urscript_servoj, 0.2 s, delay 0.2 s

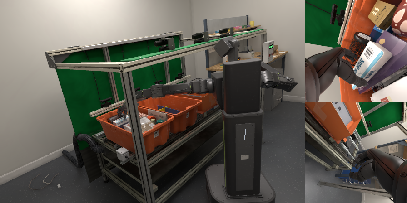R joints 49 54 -29 112 -124 81 172, 558 -287 236, 27 -28 -92, 79 61 4, 18, tips 13 24 104, 20 55 105, 5 55 105, -9 34 56, -18 33 50. L joints 69 104 -93 58 75 -37 10, 211 860 131, -32 29 -90, -68 -74 0, 66, tips 12 1 105, 20 -78 106, 5 -79 105, -8 -33 56, -18 -33 50. Torso joints 556. Base. Camera -1286 403 745, 94 11 -32, 7 -99 -14
servoj([0.8597, 0.9505, -0.5076, 1.9482, -2.1717, 1.4086, 3.0080]) # right
rq_move(197) # right
set_thumb([0.013, 0.024, 0.104]) # right
set_index([0.020, 0.055, 0.105]) # right
set_middle([0.005, 0.055, 0.105]) # right
set_ring([-0.009, 0.034, 0.056]) # right
set_little([-0.018, 0.033, 0.050]) # right
servoj([1.1986, 1.8123, -1.6229, 1.0086, 1.3077, -0.6519, 0.1743]) # left
rq_move(45) # left
set_thumb([0.012, 0.001, 0.105]) # left
set_index([0.020, -0.078, 0.106]) # left
set_middle([0.005, -0.079, 0.105]) # left
set_ring([-0.008, -0.033, 0.056]) # left
set_little([-0.018, -0.033, 0.050]) # left
set_torso([0.556])
set_base([0.000, 0.000, 0.0000])

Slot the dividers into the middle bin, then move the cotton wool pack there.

set_thumb([0.013, 0.024, 0.105]) # right
set_little([-0.018, 0.033, 0.049]) # right
servoj([1.1804, 1.7818, -1.6980, 0.9816, 1.3360, -0.5808, 0.2093]) # left
rq_move(44) # left
set_thumb([0.012, 0.000, 0.105]) # left
set_middle([0.005, -0.078, 0.106]) # left
set_little([-0.017, -0.033, 0.049]) # left
set_base([0.000, 0.000, -0.0002])
